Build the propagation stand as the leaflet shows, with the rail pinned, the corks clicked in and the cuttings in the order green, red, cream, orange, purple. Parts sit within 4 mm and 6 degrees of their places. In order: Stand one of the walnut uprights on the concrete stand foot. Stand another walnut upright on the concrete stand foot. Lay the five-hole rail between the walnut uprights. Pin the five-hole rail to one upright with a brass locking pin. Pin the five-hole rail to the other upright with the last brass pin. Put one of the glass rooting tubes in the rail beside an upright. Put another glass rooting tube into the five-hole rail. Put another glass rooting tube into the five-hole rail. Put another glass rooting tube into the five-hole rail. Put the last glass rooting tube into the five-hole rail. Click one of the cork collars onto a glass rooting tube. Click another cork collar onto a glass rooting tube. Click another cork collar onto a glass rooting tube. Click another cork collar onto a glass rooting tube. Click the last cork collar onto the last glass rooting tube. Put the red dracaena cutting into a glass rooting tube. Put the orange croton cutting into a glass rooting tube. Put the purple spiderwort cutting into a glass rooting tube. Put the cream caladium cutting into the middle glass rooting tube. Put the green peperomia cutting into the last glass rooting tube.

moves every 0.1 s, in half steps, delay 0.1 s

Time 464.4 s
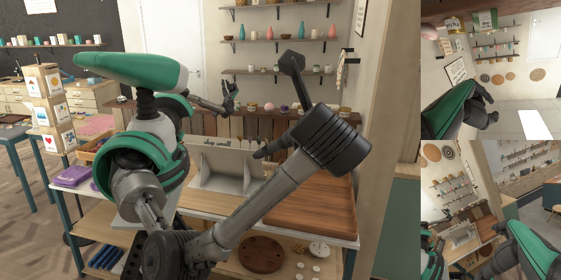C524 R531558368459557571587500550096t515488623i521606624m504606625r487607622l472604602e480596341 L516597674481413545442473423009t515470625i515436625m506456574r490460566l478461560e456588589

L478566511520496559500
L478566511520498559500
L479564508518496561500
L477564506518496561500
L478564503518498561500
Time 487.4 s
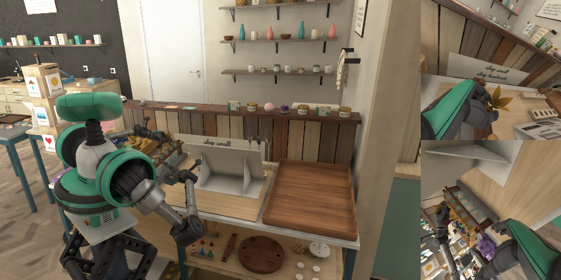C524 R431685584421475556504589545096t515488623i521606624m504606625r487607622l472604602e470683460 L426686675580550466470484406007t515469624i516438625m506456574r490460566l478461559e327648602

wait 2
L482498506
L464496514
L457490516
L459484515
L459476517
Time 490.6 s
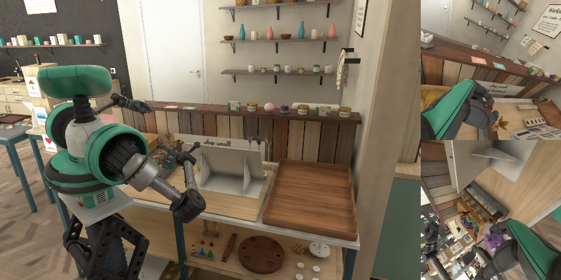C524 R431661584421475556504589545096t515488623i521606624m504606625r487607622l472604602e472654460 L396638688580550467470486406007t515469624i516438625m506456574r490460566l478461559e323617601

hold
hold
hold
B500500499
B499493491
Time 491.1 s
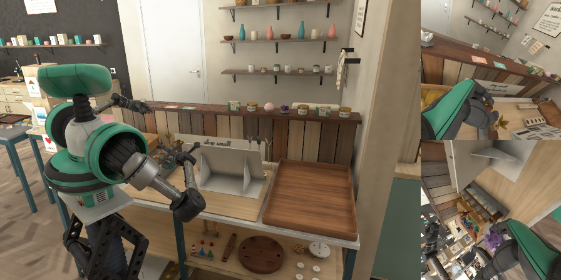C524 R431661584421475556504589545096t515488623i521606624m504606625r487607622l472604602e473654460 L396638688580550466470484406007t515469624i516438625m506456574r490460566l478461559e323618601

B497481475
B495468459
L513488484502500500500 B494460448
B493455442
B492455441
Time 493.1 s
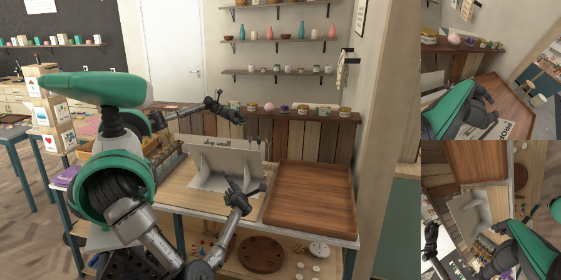C524 R510661506463475590528589536096t515488623i521606624m504606625r487607622l472604602e479654380 L537638613550549429424485437007t515469624i516438625m506456574r490460566l478461559e429618580

B523504469
B530504460
L516506498 B533504454
B535504452
B534505453
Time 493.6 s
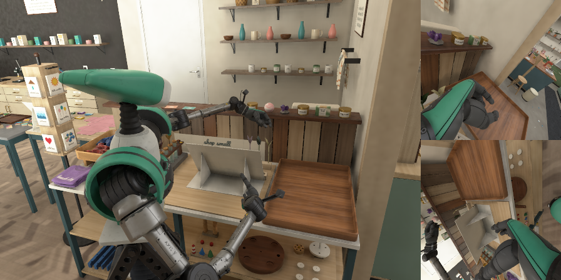C524 R531661498476475594532589531096t515488623i521606624m504606625r487607622l472604602e482654377 L572639600539549422416484448007t515469624i516438625m506456574r490460566l478461559e455618582

B530505457
B524504464
B518502474
B510501486
hold
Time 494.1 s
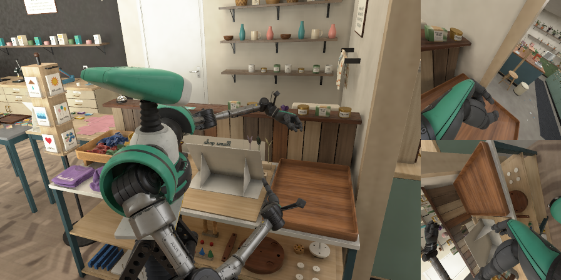C524 R549662487489475596536589527096t515488623i521606624m504606625r487607622l472604602e484654374 L604639583528550418410484459007t515469624i516438625m506456574r490460566l478461559e489618579

hold
hold
hold
hold
hold
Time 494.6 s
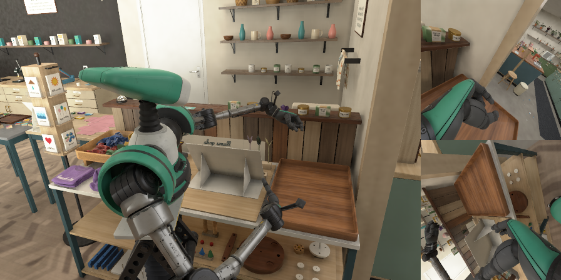C524 R548661487489476596536589527096t515488623i521606624m504606625r487607622l472604602e484654374 L602638583529549418410485459007t515469624i516438625m506456574r490460566l478461559e489618579

hold
hold
hold
L498498504t499501500i499499500
L497496517501498502500t499502500i499498500
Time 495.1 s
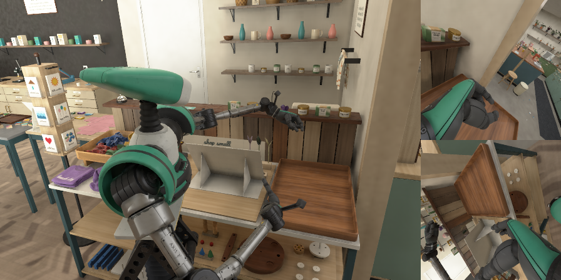C524 R548661487489475596536589527096t515488623i521606624m504606625r487607622l472604602e484654374 L602638583529549418410485459007t515469624i516437625m506456574r490460566l478461559e489618579

L492490537501492504500
L480484562501480512500t500501500
L466482584503470518500
L450484600503460522500
L438490608504452524500
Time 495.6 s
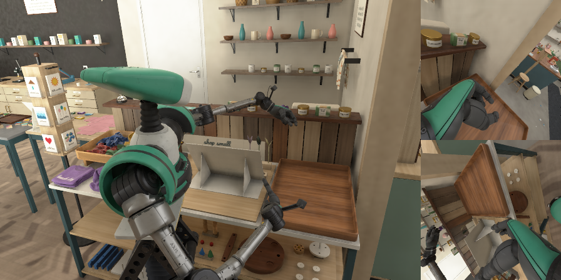C524 R548661487489475596536589527096t515488623i521606624m504606625r487607622l472604602e484654374 L597635599537554424420477444009t515470624i515436625m506456574r490460566l478461559e485613582

L427502606508450522500
L421512601511450516500
L417524594512452514500
L412532587514454510500
L408542581515458504500e443424495
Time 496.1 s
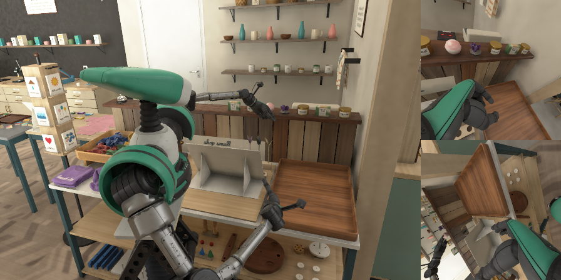C524 R548661487489475596536589527096t515488623i521606624m504606625r487607622l472604602e484654374 L577639628557567452459472413009t515470624i515436625m506456574r490460566l478461559e465595589

L403550574514462500500e458438492
L404560569515466497500
L405568563514472495500
L408574556513478491500
L413580553511482488500
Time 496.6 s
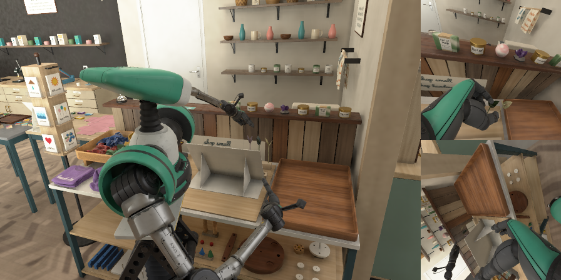C524 R548661487489475596536589527096t515488623i521606624m504606625r487607622l472604602e484654374 L551655648570569482489485402009t515470624i515436625m506456574r490460566l478461559e456578587

L423590553510488486500
L435598554507492485500
L466604550501498484500
L501602540499502484500
L534578521498504489500
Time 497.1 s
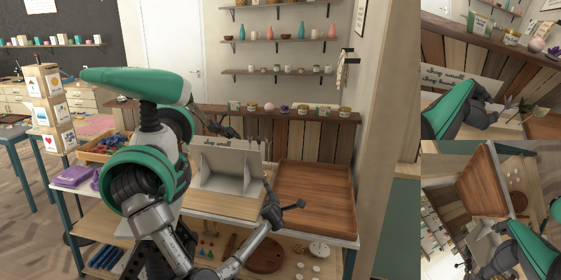C524 R548661487489476596536589527096t515488623i521606624m504606625r487607622l472604602e484654374 L536683662581558489493491401009t515470624i515436625m506456574r490460566l478461559e462599590

L552544505498502494500
L539516500
hold
hold
hold
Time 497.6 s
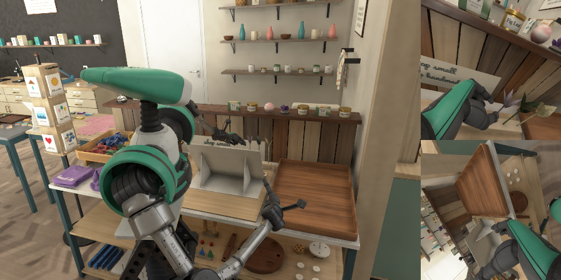C524 R548661487489475596536589527096t515488623i521606624m504606625r487607622l472604602e484654374 L543689663582556488492490401009t515470624i515436625m506456574r490460566l478461559e466609588

hold
hold
L504500499
hold
hold
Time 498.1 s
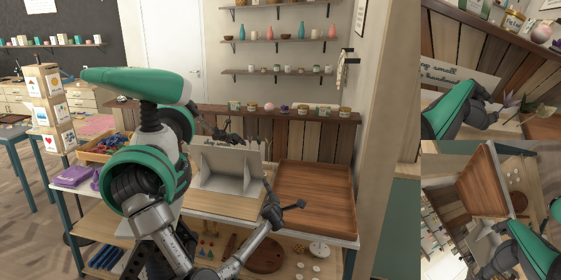C524 R548661487489475596536589527096t515488623i521606624m504606625r487607622l472604602e484654374 L543689663582556488492491401009t515470624i515436625m506456574r490460566l478461559e466610588

hold
L519504499
L535508498501500502500
L538510496
L529506497
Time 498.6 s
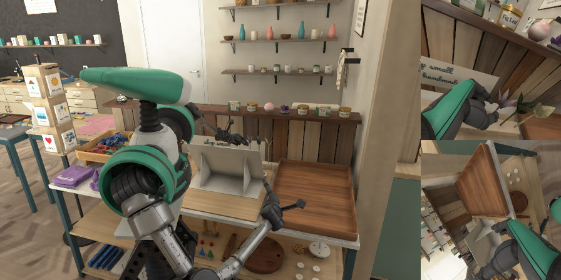C524 R548661487489475596536589527096t515488623i521606624m504606625r487607622l472604602e484654374 L548690663582557488492491401009t515470624i515436625m506456574r490460566l478461559e468613588

L518502497
hold
hold
hold
hold
hold
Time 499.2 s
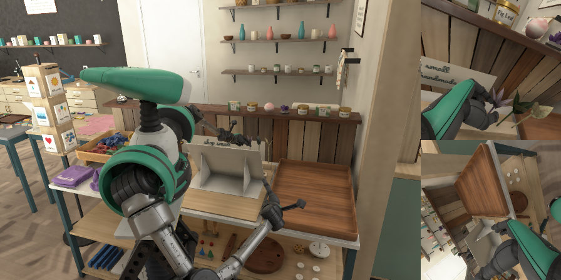C524 R548661487489475596536589527096t515488623i521606624m504606625r487607622l472604602e484654374 L551691662582557489492491401009t515470624i515436625m506456574r490460566l478461559e470615587

hold
L497500499
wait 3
L503498501t500495500i500504500
L504498499
Lt500495500i500504500
